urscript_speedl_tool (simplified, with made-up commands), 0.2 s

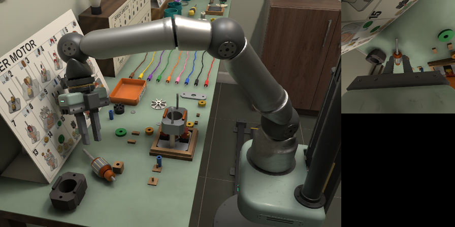R -200 524 627, 15 89 -43, 68 22 70, 23. Camera 597, 0 58 81, 100 0 0

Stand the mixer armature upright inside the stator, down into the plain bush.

speedl(in_tool([0.031, -0.012, 0.041, 0.02, -0.04, 0.22]), a=5)
rq_move(203)
